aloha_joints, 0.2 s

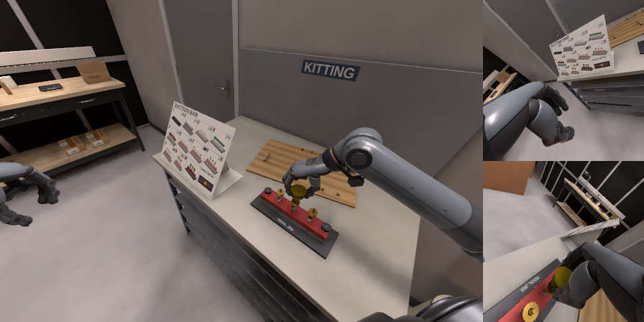R joints -14 70 21 135 92 -73 -16, 431 -301 997, 0 1 -100, 65 76 1, 32, tips 16 21 123, 26 69 125, 6 70 125, -14 43 56. L joints 75 126 -60 142 105 -51 25, 450 300 1129, 0 0 -100, -96 29 0, 32, tips 17 -22 124, 26 -71 124, 6 -71 124, -13 -40 67. Torso joints 646. Base. Head -17 38. Camera 133 -25 1413, 75 -23 -62, -29 -96 0
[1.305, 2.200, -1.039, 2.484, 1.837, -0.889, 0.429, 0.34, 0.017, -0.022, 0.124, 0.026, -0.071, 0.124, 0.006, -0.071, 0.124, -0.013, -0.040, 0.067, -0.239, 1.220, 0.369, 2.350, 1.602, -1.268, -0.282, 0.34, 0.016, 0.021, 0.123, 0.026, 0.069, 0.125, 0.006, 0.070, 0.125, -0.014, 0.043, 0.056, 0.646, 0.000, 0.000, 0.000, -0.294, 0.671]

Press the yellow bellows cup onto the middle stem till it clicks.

[1.306, 2.201, -1.039, 2.485, 1.838, -0.889, 0.428, 0.33, 0.017, -0.022, 0.124, 0.026, -0.071, 0.124, 0.006, -0.071, 0.124, -0.013, -0.040, 0.066, -0.245, 1.216, 0.376, 2.352, 1.603, -1.270, -0.285, 0.18, 0.021, 0.063, 0.106, 0.024, 0.048, 0.118, 0.006, 0.049, 0.116, -0.013, 0.042, 0.057, 0.646, 0.000, 0.000, 0.000, -0.295, 0.671]
